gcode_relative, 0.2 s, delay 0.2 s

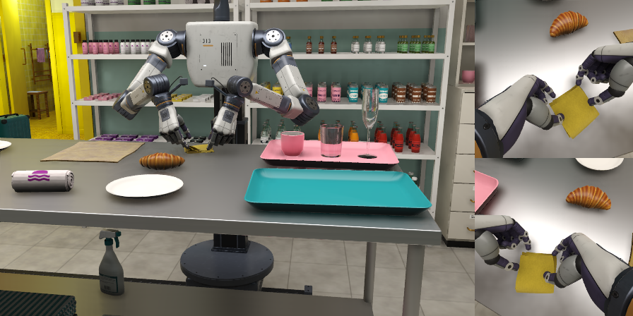R 519 -35 943, -43 43 -79, 89 9 -44, 25, tips 15 19 124, 15 74 125, 7 43 74, -10 40 66, -22 39 59. L 503 43 937, -34 -51 -79, -89 -9 44, 25, tips 15 -19 124, 15 -75 125, 7 -44 74, -10 -40 66, -22 -39 60. Base. Camera 2134 417 1288, -96 -16 -24, -17 99 -1

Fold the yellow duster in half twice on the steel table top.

T1 G91 G1 X-0.1 Y0.3 Z18.0 A-3.1 B-5.6 C0.1 S24.9
T2 G91 G1 X4.4 Y14.5 Z21.7 A1.1 B-4.8 C-2.7 S32.6
